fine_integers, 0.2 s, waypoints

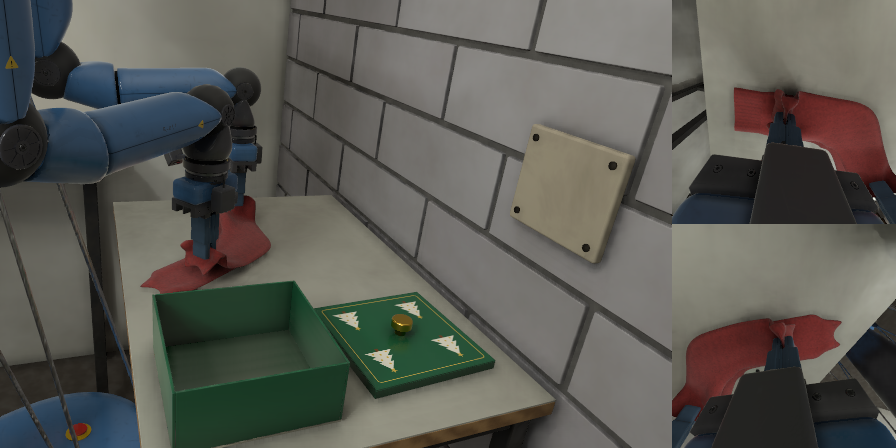R 306 -6 49, 0 0 -100, -78 -63 0, 4. L 397 218 47, 0 0 -100, 11 -99 0, 4. Base. Camera 191 -798 437, 36 85 -38, 93 -35 12
30555,-630,4856,28307,-13577,-5,410,39684,21846,4741,31361,1711,-74,408,0,0,0

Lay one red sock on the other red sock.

29857,-455,3689,28330,-13548,-33,125,38927,22119,3673,31370,1725,-65,58,0,1,0
